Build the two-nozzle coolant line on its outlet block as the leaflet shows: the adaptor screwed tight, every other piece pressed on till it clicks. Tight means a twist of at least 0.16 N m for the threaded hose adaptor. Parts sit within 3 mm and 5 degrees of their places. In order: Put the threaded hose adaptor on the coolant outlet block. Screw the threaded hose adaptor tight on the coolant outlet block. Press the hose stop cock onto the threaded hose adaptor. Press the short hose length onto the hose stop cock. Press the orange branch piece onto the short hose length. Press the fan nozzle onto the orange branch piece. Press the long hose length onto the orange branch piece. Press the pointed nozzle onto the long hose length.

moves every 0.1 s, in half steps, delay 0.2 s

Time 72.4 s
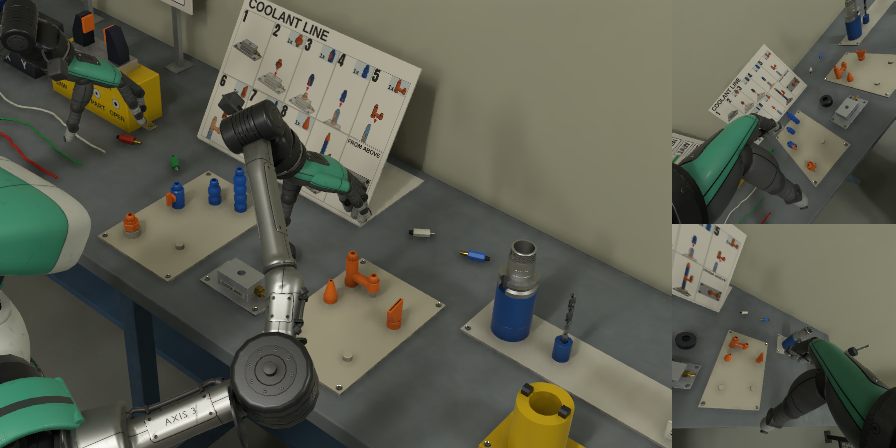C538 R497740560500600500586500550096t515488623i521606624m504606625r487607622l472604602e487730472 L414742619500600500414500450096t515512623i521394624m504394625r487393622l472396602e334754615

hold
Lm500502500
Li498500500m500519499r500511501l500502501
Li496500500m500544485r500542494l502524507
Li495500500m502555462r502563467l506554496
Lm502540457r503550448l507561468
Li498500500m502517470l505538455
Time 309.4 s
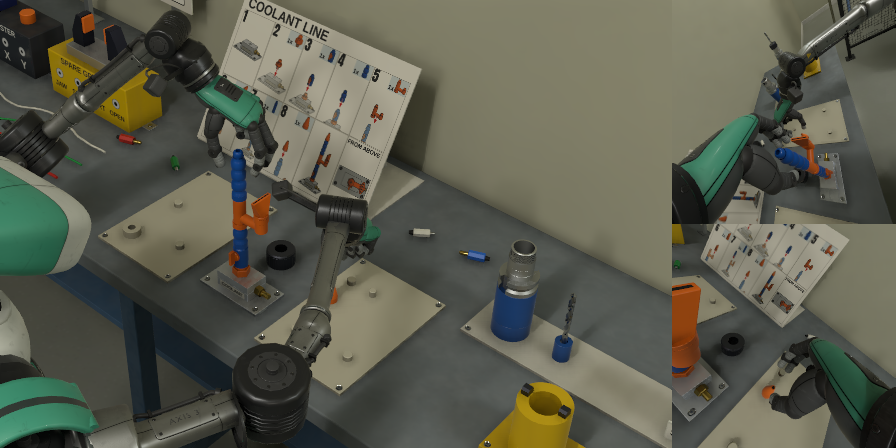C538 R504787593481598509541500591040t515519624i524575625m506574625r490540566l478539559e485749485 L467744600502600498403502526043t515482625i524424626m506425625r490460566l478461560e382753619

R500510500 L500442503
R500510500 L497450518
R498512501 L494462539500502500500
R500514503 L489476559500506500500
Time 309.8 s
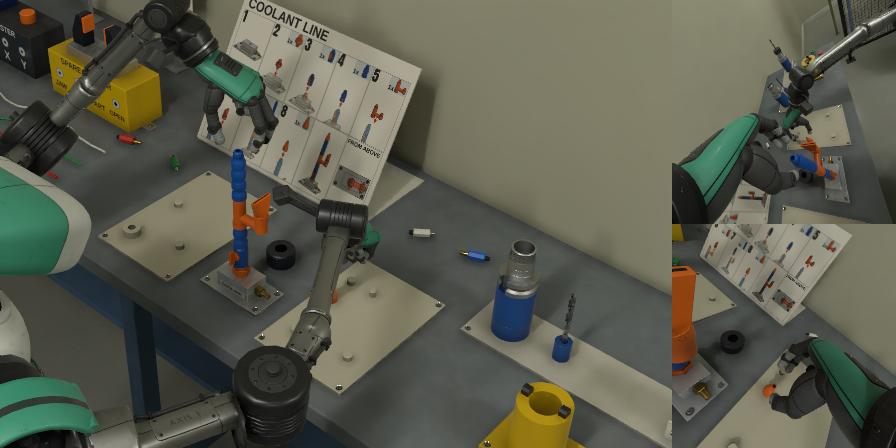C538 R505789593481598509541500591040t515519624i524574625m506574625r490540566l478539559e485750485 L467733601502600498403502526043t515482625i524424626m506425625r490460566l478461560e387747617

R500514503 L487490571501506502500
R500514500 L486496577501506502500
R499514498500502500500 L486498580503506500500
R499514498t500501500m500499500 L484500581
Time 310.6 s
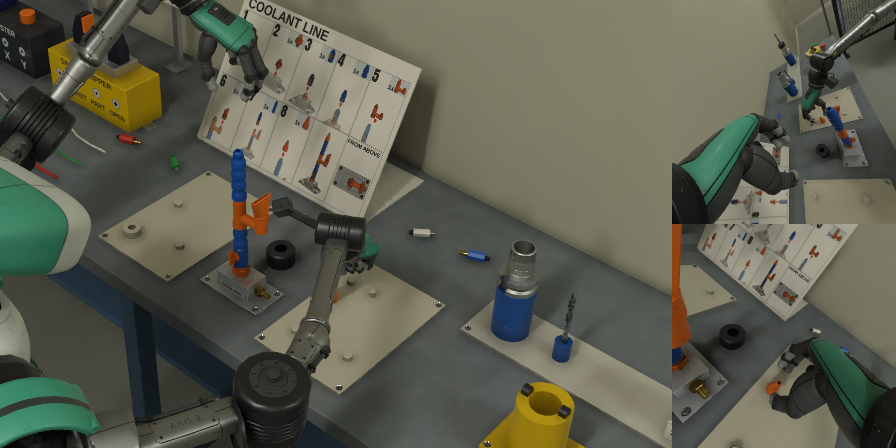C538 R505795594481598509541500591039t515520624i524574625m506574625r490540566l478539559e485752485 L462729632501600498406501533043t515482625i524424626m506425625r490460566l478461560e388740617

R499514498 L488526570
R499512498 L489536559503504500500
R500512500 L492546546503506500500
R500512500 L494554531
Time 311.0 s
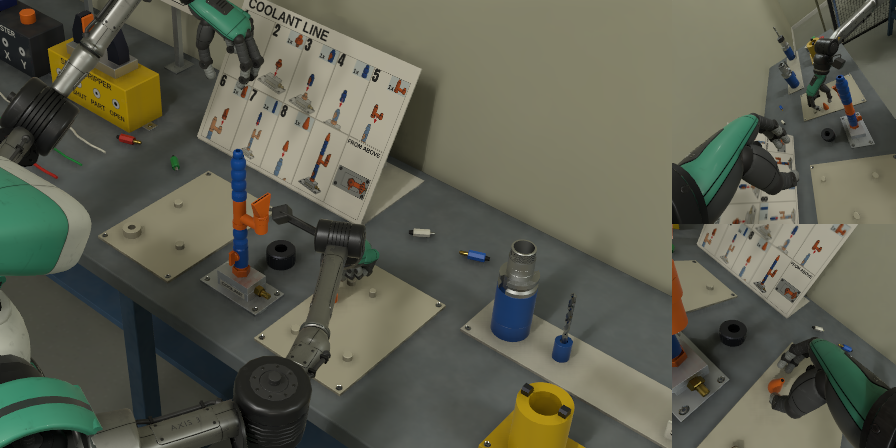C538 R504799593481598509541500591039t515520624i524574625m506574625r490540566l478539559e485754485 L459734647500600498407501536043t515482625i524424626m506425625r490460566l478461560e389736615

R500512500 L497558518501504502500
R500510500500502500500 L498554510e478530511
R500508500 L498548504502504499500e478532511
R499506498 L497542500e483530511
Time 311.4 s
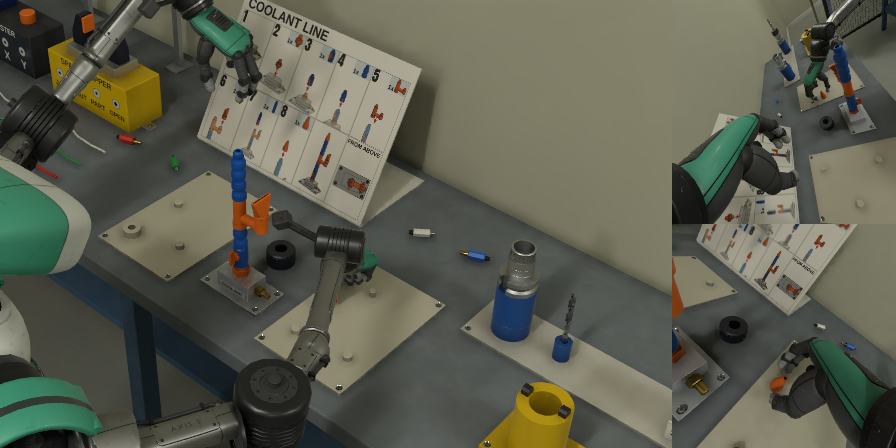C538 R505801593481598509542500591039t515520624i524574625m506574625r490540566l478539559e485755484 L458746653500600499408500540043t515482625i524424626m506425625r490460566l478461560e389740616

R499506498 L499536498500502500500
R502504499 L500522500
L500512500
L499504498
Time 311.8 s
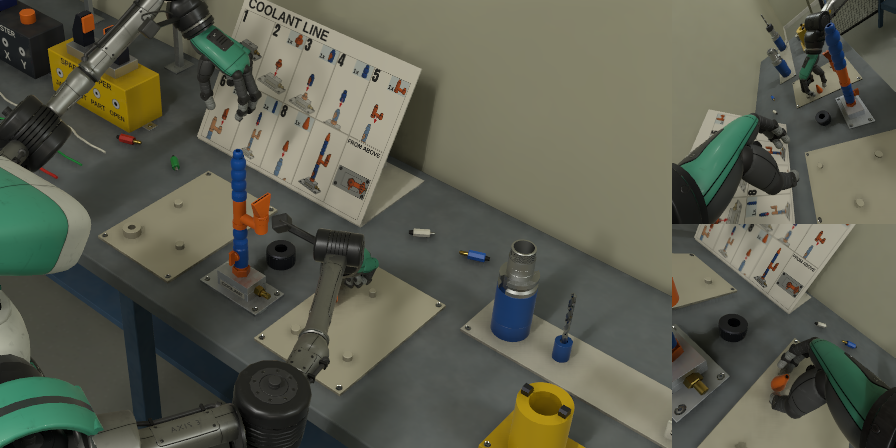C538 R505803594481598509542500591039t515520624i524574625m506574625r490540566l478539559e485756484 L458754654500600500409500542043t515482625i524424626m506425625r490460566l478461560e385746618

hold
hold
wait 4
R499500498498500494500i500499500
R497502500495500491500t500505499i500497499m500498499r500500499l501500499
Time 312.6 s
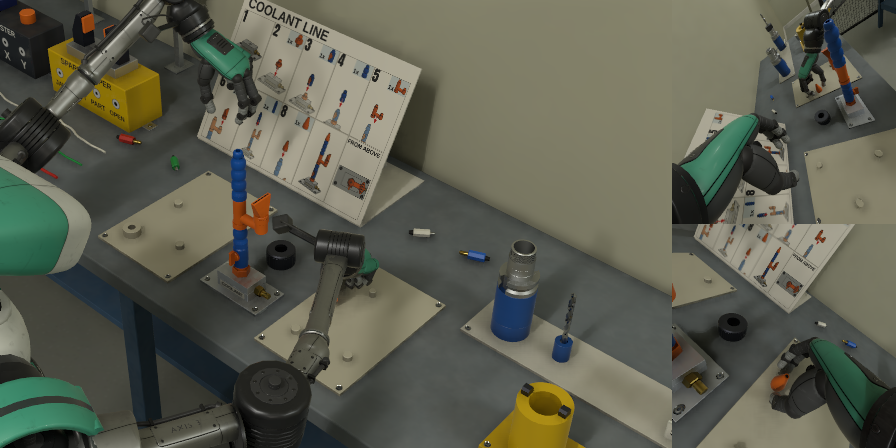C538 R505803593481598509542500591039t515520624i524574625m506574625r490540566l478539559e485756485 L458755654500600500409500542043t515482625i524424626m506425625r490460566l478461560e384747618

R497502500494500490500t500501500i500498500m500498500r500501500l501500500
R497500500495500488500t500501500m500499500r500500501
Rt500505500i500497500m500498500r500500499l500500499
Rt500499500i499500500m500500501r500499500l500500501
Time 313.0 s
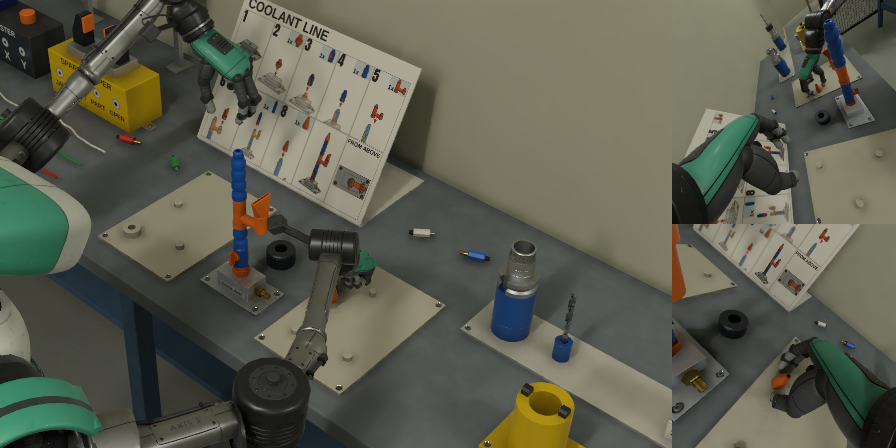C538 R505804593486599506542500591034t515523624i524571625m506572625r490540566l479540559e484755485 L458755654500600500409500542043t515482625i524424626m506425625r490460566l478461560e384747618

R500500500499500498500t500504500i500497500m500497500r500500499l500499500
Rt500500501m500498500r500500501l500500501
Rt500503501i500495500m500495500
Rt500504500i500495500m500495500
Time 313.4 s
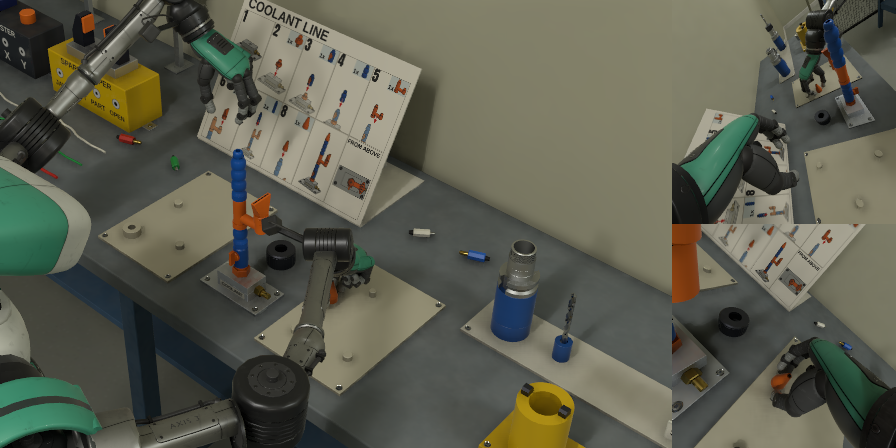C538 R504804593490599505542500591030t515525624i524569625m506570625r490540566l479539559e484754485 L458755654500600500409500542043t515482625i524424626m506425625r490460566l478461560e384747618

Rt500506500i500495500m500495500
Rt500506500i500495500m500495500
Ri500495500m500495500
Rt500499500i500500499m500495500
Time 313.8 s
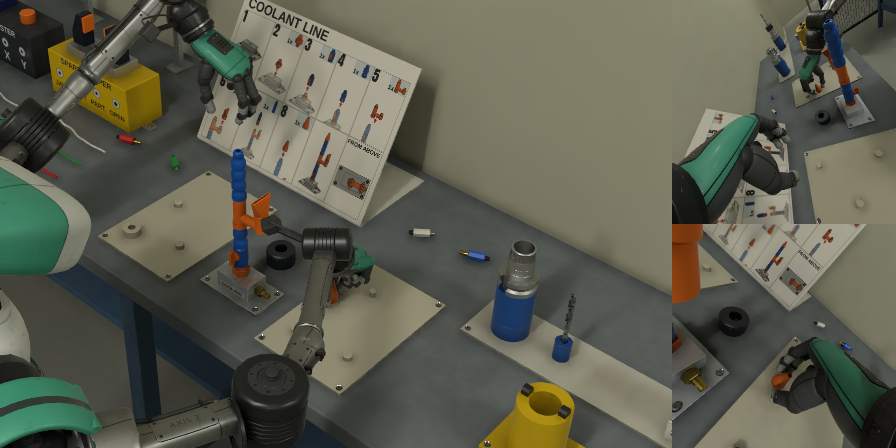C538 R504804593490599505542500591021t515528625i524564625m506565625r490540566l479539560e484754485 L458755654500600500409500542043t515482625i524424626m506425625r490460566l478461560e384747618

Rt501507498i499497499m500498499r500500499
Rt501513496i499495498m500497498r500500497l500500498
Rl501500497
Rm500496498r500500497
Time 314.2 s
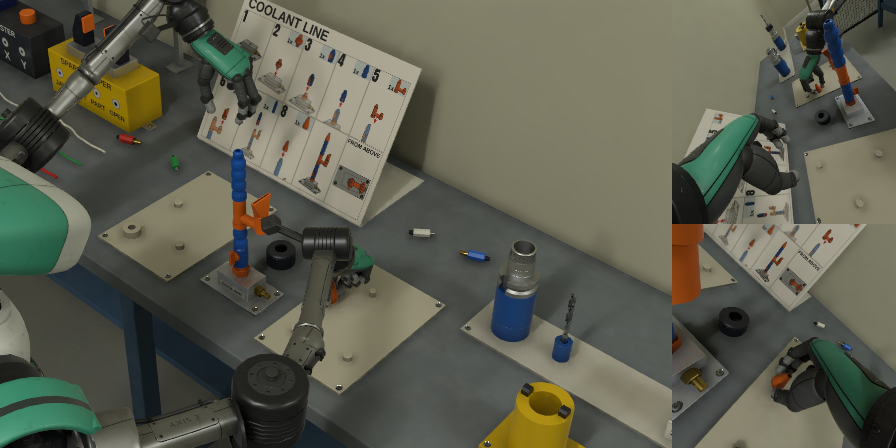C538 R504804593490599505542500591019t515528625i524563625m506562626r490540566l479539560e484754485 L458755654500600500409500542043t515482625i524424626m506425625r490460566l478461560e384747618

Rr500500497l501501497
Rm500495498r500500497
Rr500500497l500500498
Rt501511497r500500497l500500498
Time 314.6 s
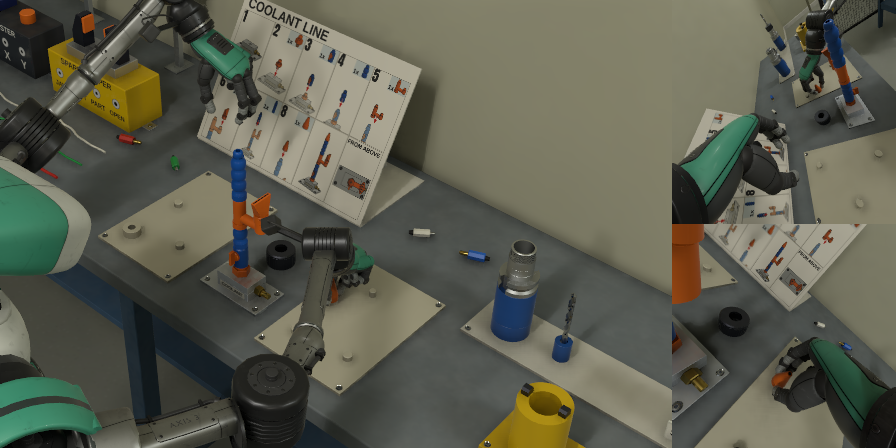C538 R504804593490599505542500591017t515531624i524563625m506563625r490540562l479540556e484754485 L458755654500600500409500542043t515482625i524424626m506425625r490460566l478461560e384747618

Ri499494499l500500498
Rt501512497r500501497l500501498
Rm500494498l500501498
hold
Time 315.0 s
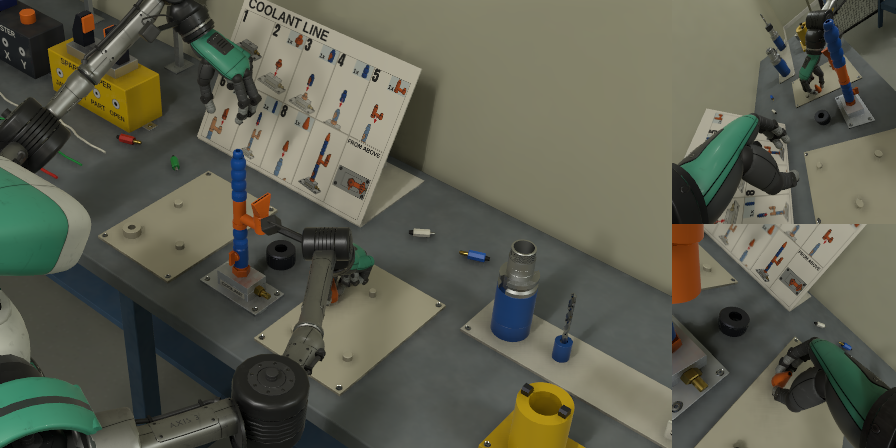C538 R504804593490599505542500591017t515531624i524563626m506563625r490540559l479540553e484754485 L458755654500600500409500542043t515482625i524424626m506425625r490460566l478461560e384747618

R500498500i499493498r499501499l500501499
R500496500t501513496m499494497
R500492500r500502499
R499486498t502513496
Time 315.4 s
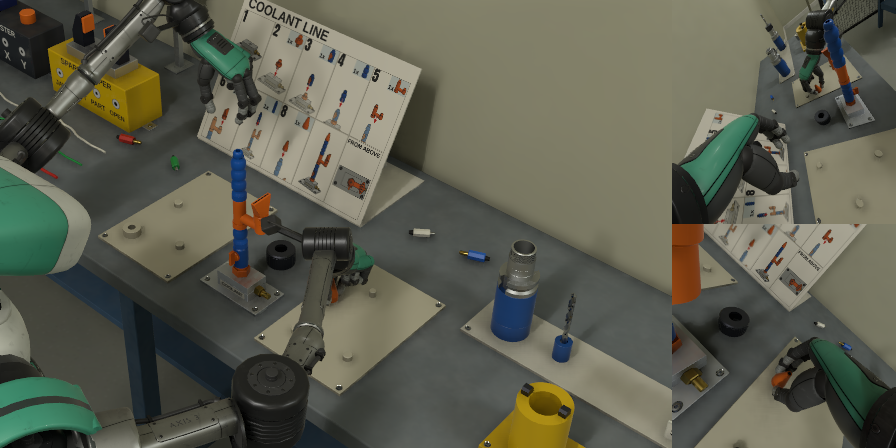C538 R504804593490599505542500591017t515531624i524563626m507563625r490541557l478541552e484754485 L458755654500600500409500542043t515482625i524424626m506425625r490460566l478461560e384747618

R499480498
R500478500
R500482500
R500488500
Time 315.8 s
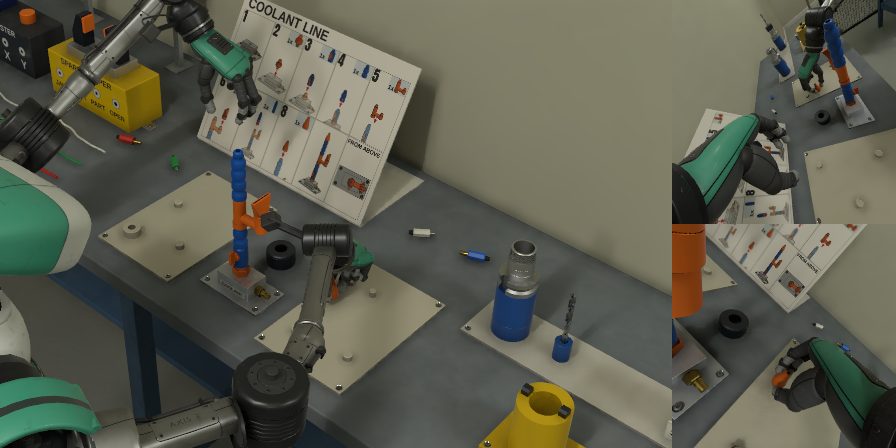C538 R504801593490599505542500591016t515531624i524563626m506563625r490543556l478542551e484753485 L458755654500600500409500542043t515482625i524424626m506425625r490460566l478461560e384747618

R500492500
hold
Ri499492497
Rt501513496
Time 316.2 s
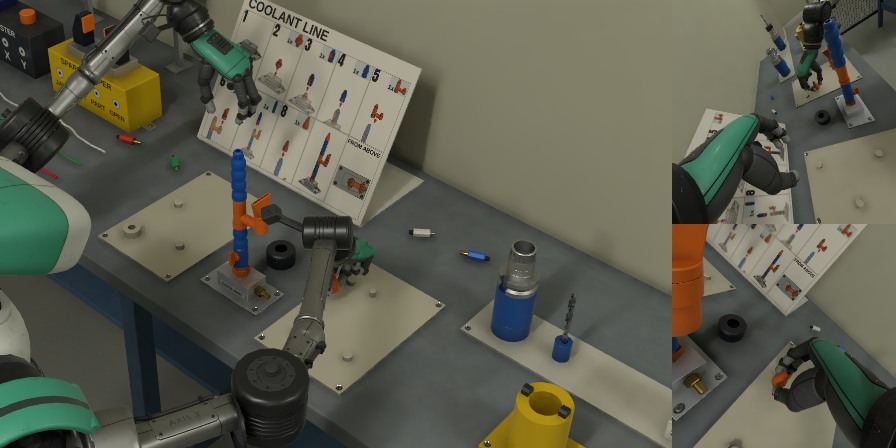C538 R505798593490599505542500591016t515531624i524563626m506562625r490543556l478542551e484752485 L458755654500600500409500542043t515482625i524424626m506425625r490460566l478461560e384747618

Rt501514496
R500498500
R500494500
R500486500
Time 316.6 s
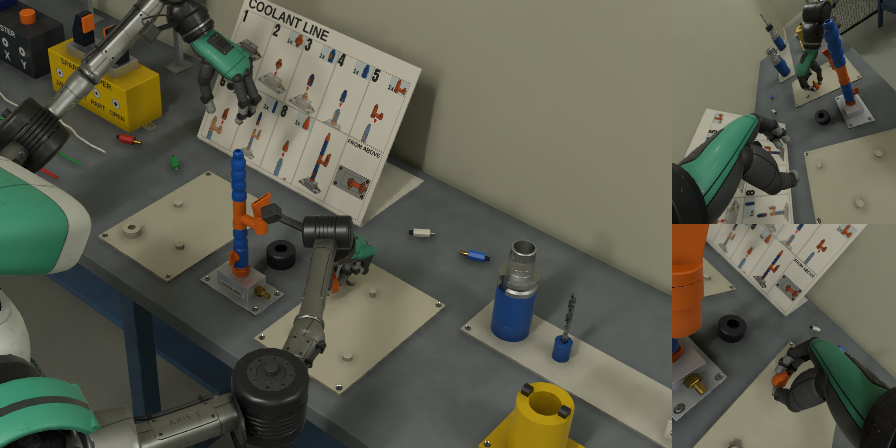C538 R505798593490599505542500591016t515531624i524562625m506562625r490543556l478542551e484752485 L458755654500600500409500542043t515482625i524424626m506425625r490460566l478461560e384747618

R499480498
R499474498
R500466500
R500458500
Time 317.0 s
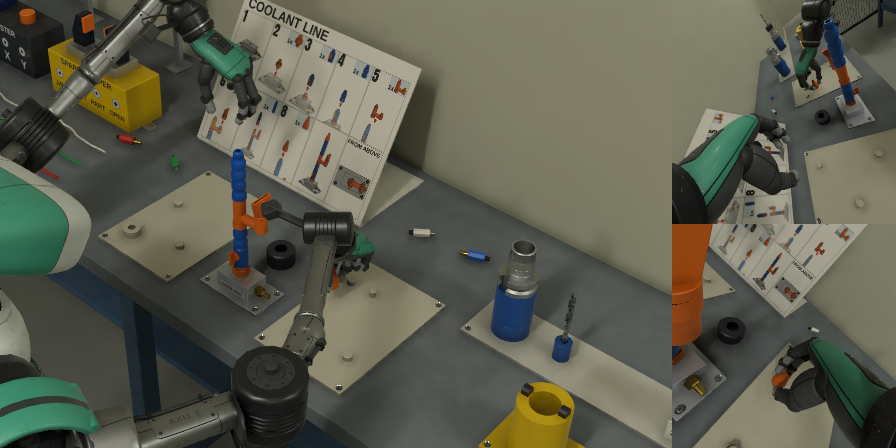C538 R505796593490599505542500591016t515531624i524562625m506562625r490543556l478542551e484750485 L458755654500600500409500542043t515482625i524424626m506425625r490460566l478461560e384747618

R500454500
R499448498
R499444498
R500438500
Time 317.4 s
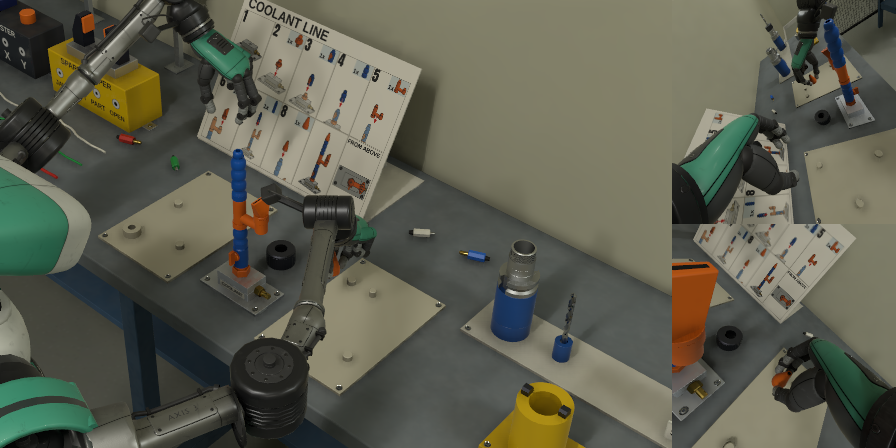C538 R505788593490599505542500591016t515531624i524562625m506562625r490543556l478542551e484747486 L458755654500600500409500542043t515482625i524424626m506425625r490460566l478461560e384747618

R502434499
R502430499
R499428498
R498424501
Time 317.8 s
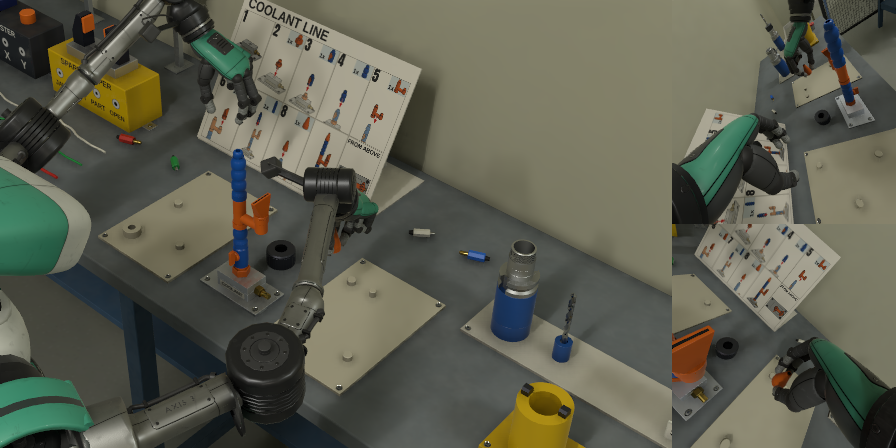C538 R505775593490599505542500591016t515531624i524562625m506562625r490543556l478542551e483741487 L458755654500600500409500542043t515482625i524424626m506425625r490460566l478461560e384747618

R500420500t503514496i498492498
R500418500
R499420498
R499420498
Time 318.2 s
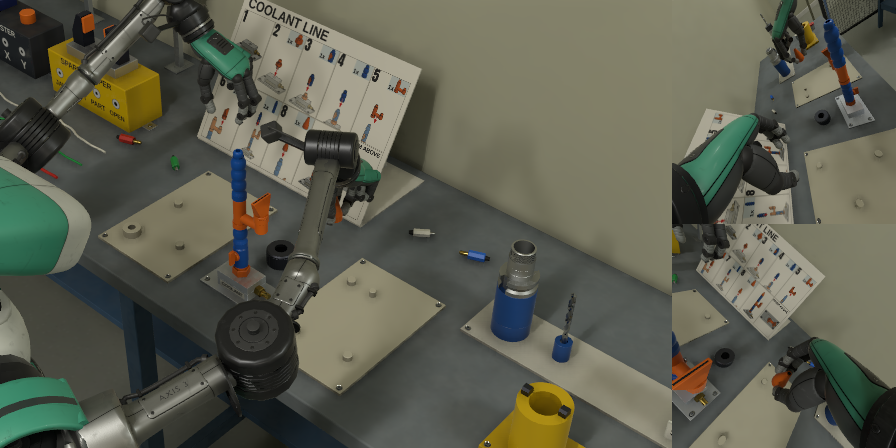C538 R505757593490599505542500591016t515531624i524562625m506562625r490543556l478542551e479732491 L458755654500600500409500542043t515482625i524424626m506425625r490460566l478461560e384747618

R499420498500502500500
R493420501500504500500e455448527
R487422503500506500500e445444531
R471430503500508500500
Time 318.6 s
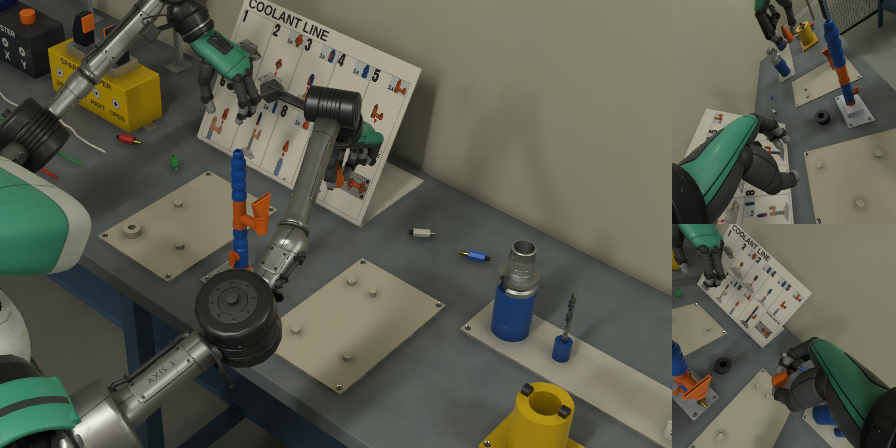C538 R505743593490599505543500591016t516531624i524562626m506562625r490543556l478542551e474725495 L458755654500600500409500542043t515482625i524424626m506425625r490460566l478461560e384747618

R450444505500508500500
R438464507500508500500
R432480510500508500500
R432490512500508500500
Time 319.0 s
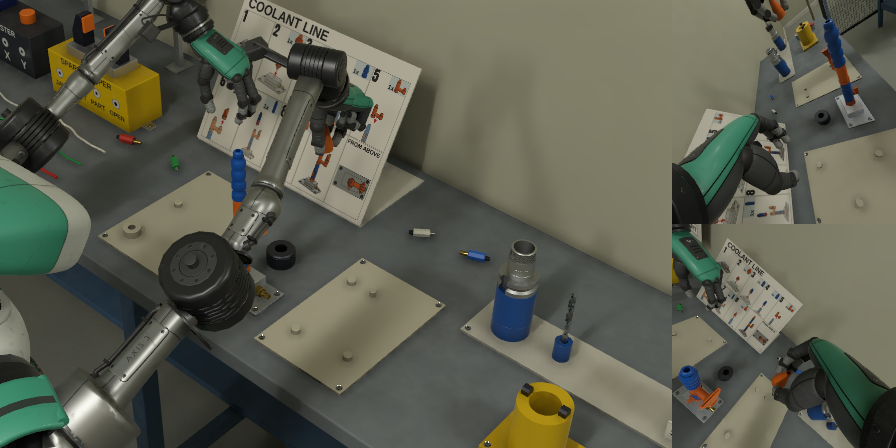C538 R497727594490599505548500588016t516531624i524562626m506562625r490543556l478542551e465715498 L458755654500600500409500542043t515482625i524424626m506425625r490460566l478461560e384747618

R432492512500508500500
R432496512500506500500
R435502510500506500500
R442506509500506500500
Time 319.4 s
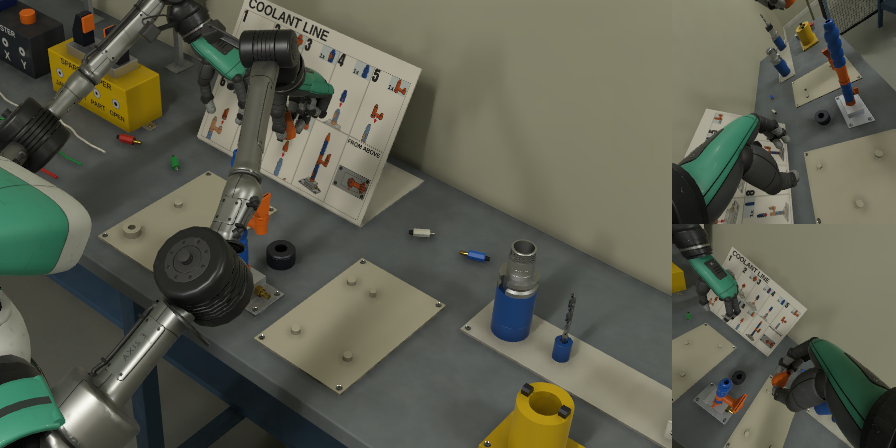C538 R484725597490599506552500585016t516531624i524562626m506562625r490543556l478542551e465712496 L458755654500600500409500542043t515482625i524424626m506425625r490460566l478461560e384747618

R451510507500506500500
R460516508
R470522504498504501500t501514496i498491497
R481524503
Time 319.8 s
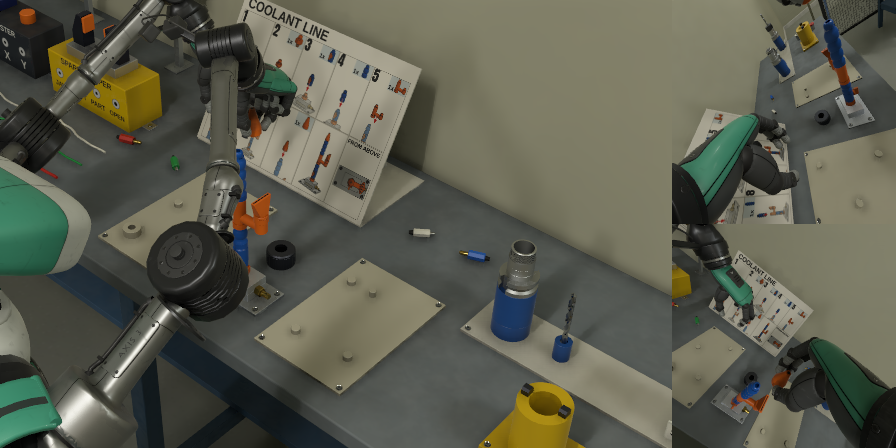C538 R472727599491599506556500583016t516531624i524562626m506562625r490543556l478542551e464710496 L458755654500600500409500542043t515482625i524424626m506425625r490460566l478461560e384747618

R491524502500502500500
R496520501501502502500
R497516500
R500508500
